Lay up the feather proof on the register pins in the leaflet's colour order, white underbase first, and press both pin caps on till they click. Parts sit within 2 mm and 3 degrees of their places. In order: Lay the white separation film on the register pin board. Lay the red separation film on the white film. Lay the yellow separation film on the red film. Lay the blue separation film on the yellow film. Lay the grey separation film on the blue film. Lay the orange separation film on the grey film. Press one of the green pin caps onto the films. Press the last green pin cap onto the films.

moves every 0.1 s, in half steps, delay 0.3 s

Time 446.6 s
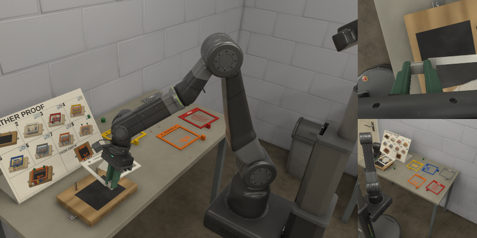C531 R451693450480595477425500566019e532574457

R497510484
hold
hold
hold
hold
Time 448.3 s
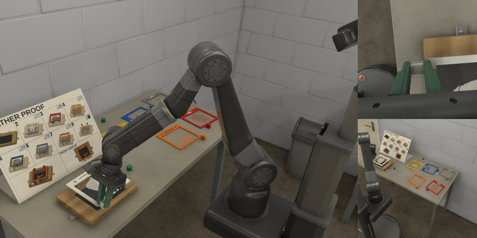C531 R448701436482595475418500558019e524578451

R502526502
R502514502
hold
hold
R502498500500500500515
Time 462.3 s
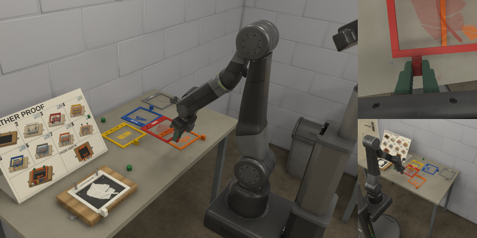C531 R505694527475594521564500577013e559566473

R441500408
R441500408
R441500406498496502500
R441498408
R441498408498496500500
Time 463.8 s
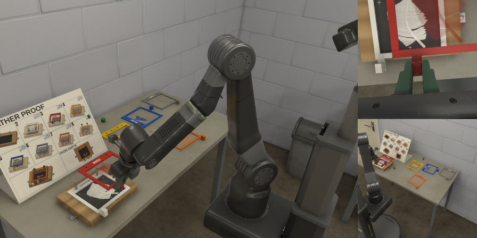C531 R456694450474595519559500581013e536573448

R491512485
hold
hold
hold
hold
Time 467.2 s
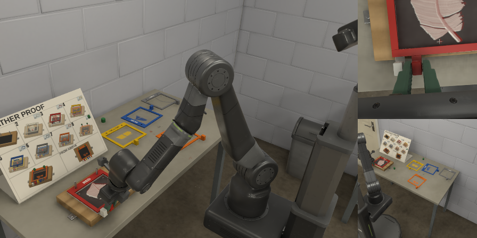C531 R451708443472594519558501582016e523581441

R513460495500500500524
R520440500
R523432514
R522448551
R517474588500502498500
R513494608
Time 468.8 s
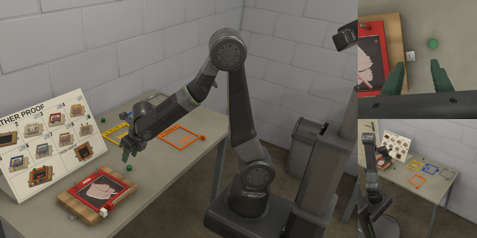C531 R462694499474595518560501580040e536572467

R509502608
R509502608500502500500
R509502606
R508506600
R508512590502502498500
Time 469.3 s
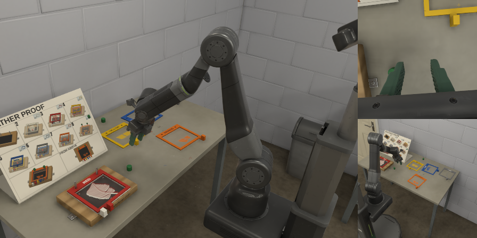C531 R464695525475595519560500580040e534574477

R503518567
R498522543
R498514519
R501504504
hold
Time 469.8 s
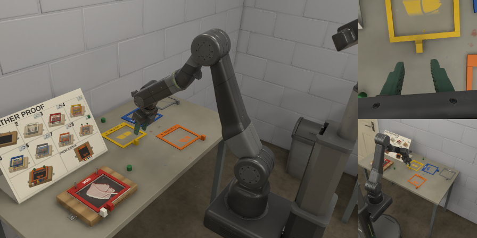C531 R466699548476595518561500579040e529579490

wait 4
R502498498
hold
hold
hold
R495524503500500500488
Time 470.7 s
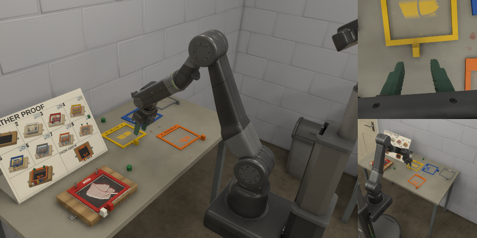C531 R465700549476595519561500579040e527580492

R487548507
R484562509
R484560511
R487548509
R493532505
R498516502
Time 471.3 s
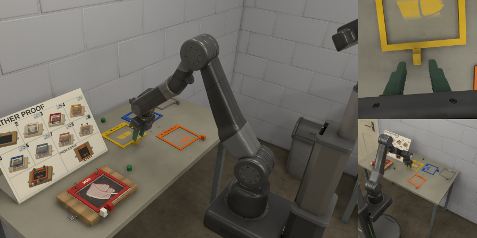C531 R462711551476595519561500579028e521585495

hold
hold
R502498498500500502472
hold
hold
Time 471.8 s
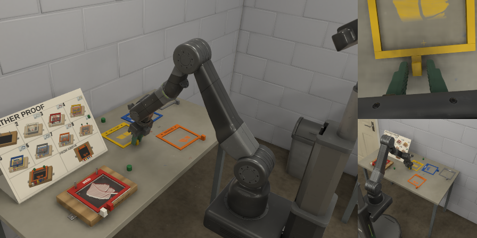C531 R461717552476595519561500579028e515590499

hold
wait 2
R502484500
R502466500
R502448500
R502440500
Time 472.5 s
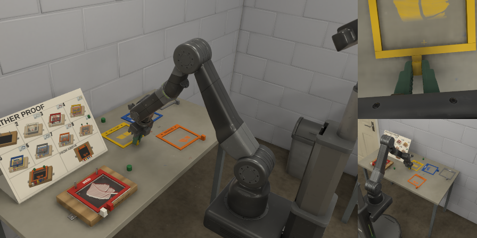C531 R461717552475595519561500579013e516589498

R502444500
R500456500
R500476500
hold
hold
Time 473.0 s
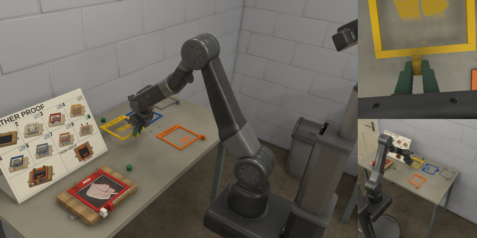C531 R461705552476595519561500579013e522584495

R514484479
R530470457
R546464436
R556468420500498500500
R562478410
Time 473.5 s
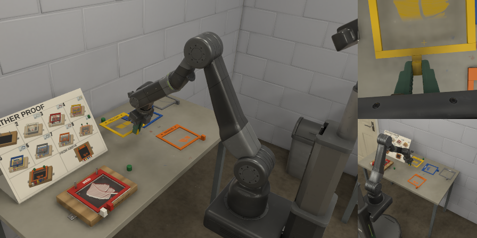C531 R462701551476595519561500579013e525582493

R561490406
R546496401500498500500
R530498394
R511498390
R494498389498498500500
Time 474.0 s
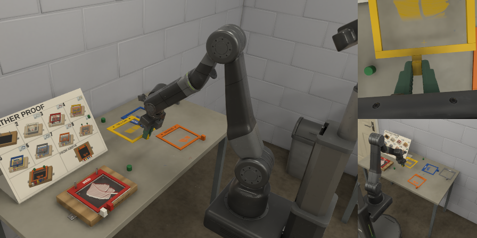C531 R477694527475595519561500579013e543570476

R480498390
R468500392
R463500393498498500500
R461498396
R459498396
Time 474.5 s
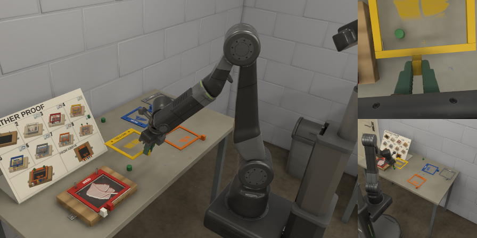C531 R476694498475595519560500580013e547569465

R459498396500498500500
R455498395
R456500399
R459504408
R466508423
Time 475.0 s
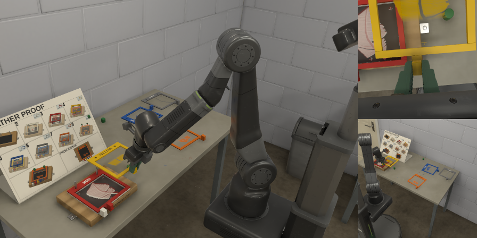C531 R466694470475595519559499581013e541571455

R475516444
R483518467
R493512485
hold
hold
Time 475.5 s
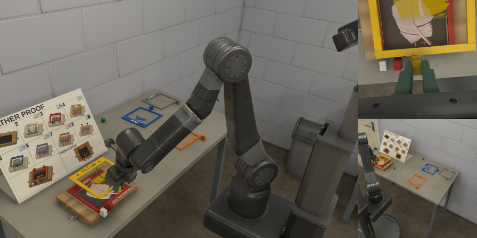C531 R456697449476595519559499581013e533575447

hold
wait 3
R501498504
hold
hold
hold
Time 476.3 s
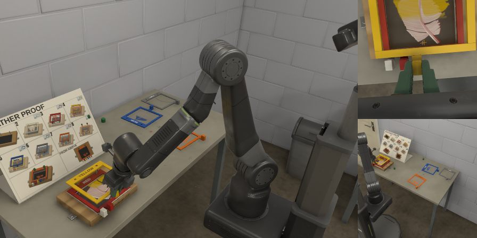C531 R456697448475595518559500581013e532575446

R502500500500498502500
R502504500
R502508500
R502512500
R502516502
R502520502
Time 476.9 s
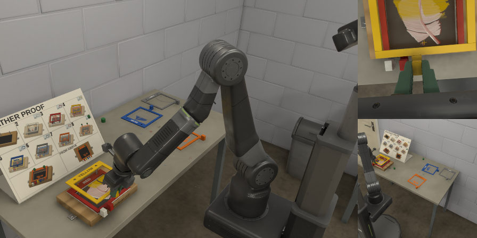C531 R455698448475595518558500582013e532575446

R502530502498500500500
R502536500
R502524500
hold
hold
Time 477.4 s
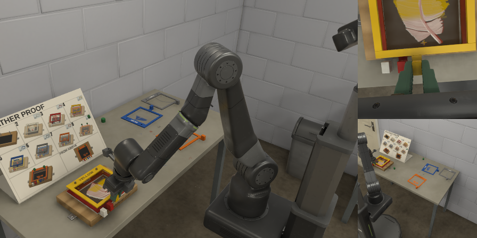C531 R455705448474595518558501581013e527578444

R502498502500500500514
R502500502500500500503
hold
hold
hold
hold
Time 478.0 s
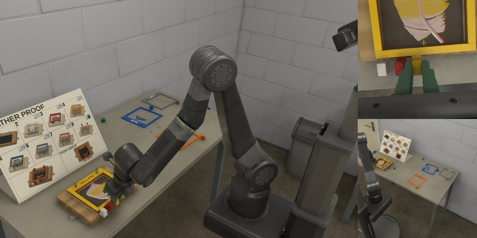C531 R455707448474595518558500581013e526579444

R502498502
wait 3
R505480497
R513458495500500500524
R521438502
R523432516
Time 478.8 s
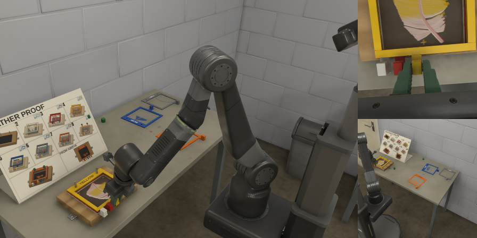C531 R456707448475595518558500581016e527578444

R520448551
R515474587
R513492606
R511500608500498500500
R511502608
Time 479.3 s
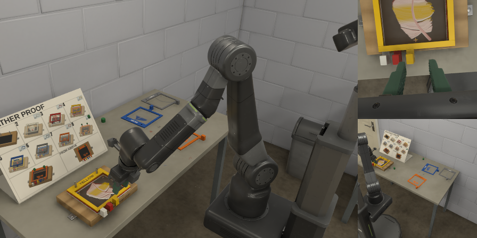C531 R460693452474595518558500581040e539572450

R509500608
R511500610
R511502608502500502500
R509502608
R509500608
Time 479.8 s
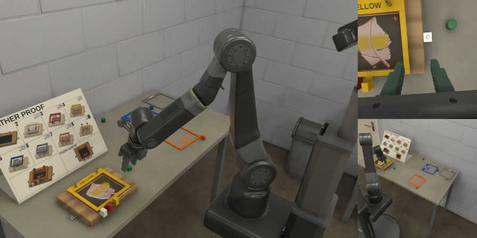C531 R463693483474595517557501582040e541570463

R509500608
R511502608
R511502608
R511500608502500502500
R509502608
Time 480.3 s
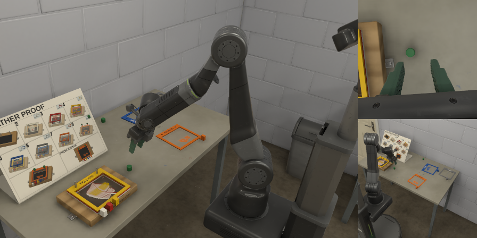C531 R466693512474595517557501582040e538572473

R509502608
R511502608502498500500
R511500606
R511500606
R511500606
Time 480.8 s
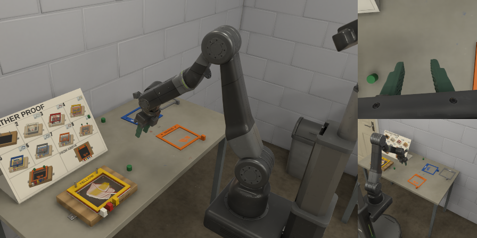C531 R469694539473595518557501582040e535574484

R511500606
R511500606
R513500606
R513500606
R511502606502498502500
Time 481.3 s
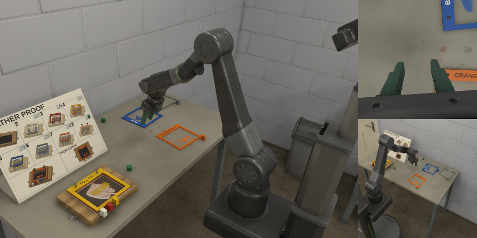C531 R472694568473595518556500583040e531581500

R510502604
R510500604
R510500604
R510500604
R510502604
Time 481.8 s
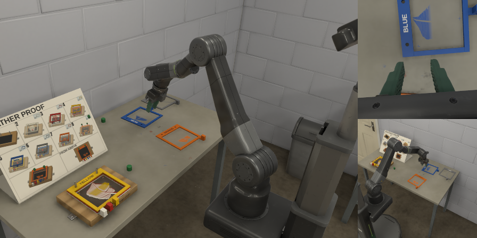C531 R475695597472594518555500584040e529591517

R509504598
R505510587
R500518563
R496524540
R498514519
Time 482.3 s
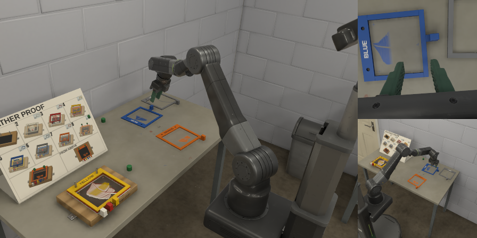C531 R478696625472594518555500584040e528606535

hold
hold
hold
hold
hold
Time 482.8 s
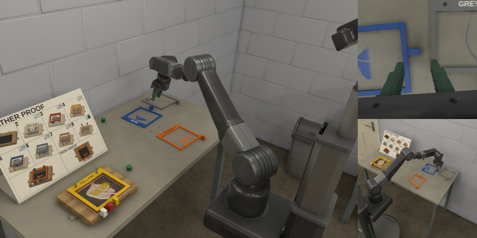C531 R478700636472594518555500583040e526616542

R499498496
R499496494
R499496494
hold
hold
R492522502500500500494
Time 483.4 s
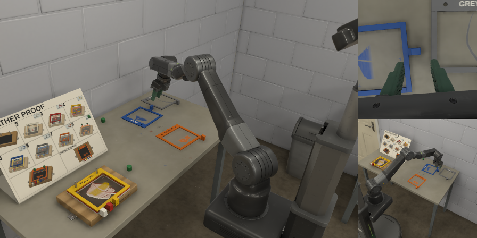C531 R477700635472594518555500583040e526616542

R483546507
R480562510
R481560508
R487546505
R491530504
R496512501
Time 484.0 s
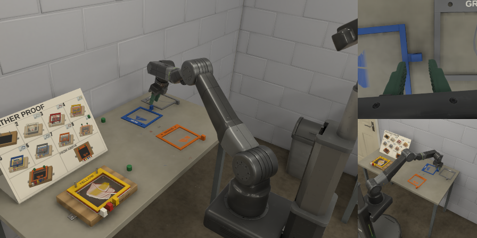C531 R474709637472594518555500583034e523622544

R500504498
hold
R502498498500498500466
hold
hold
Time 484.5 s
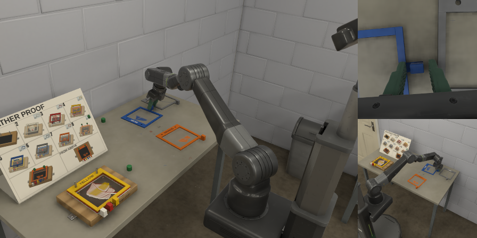C531 R472716638472594518555500583034e521628546

hold
hold
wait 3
R500482498
R500466498
R502446498
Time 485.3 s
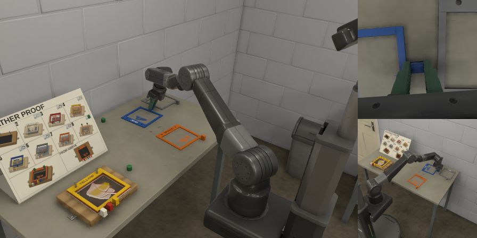C531 R472717638472594518554500584019e521629547

R501438496
R501444496
R500456498
R500476498
hold
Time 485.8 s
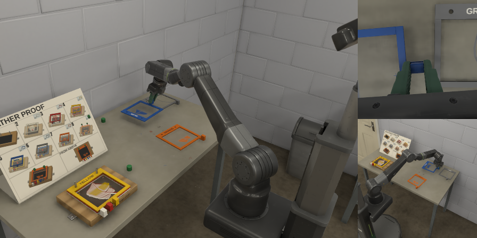C531 R472705638472594518554500584019e522624545

hold
R503482475500502502500
R504468448500504502500
R506460417500510500500
R508468398500518498500
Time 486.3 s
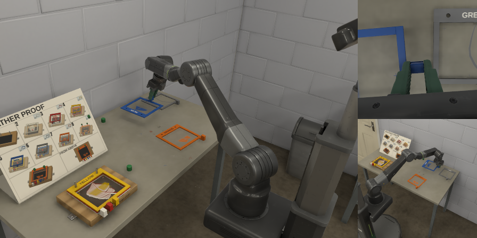C531 R472702638472594518555500584019e523623544

R509478392500524498500
R511490390498528500500
R510498388498532500500
R510496388500532500500
R509496388500532498500
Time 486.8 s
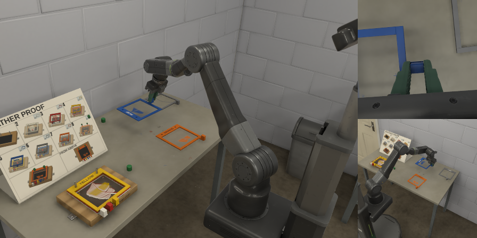C531 R474694611476594523569500572019e527597524

R509498388498532498500
R506498387498532500500
R504498387498532500500
R504498387500532500500
R503498389500532500500
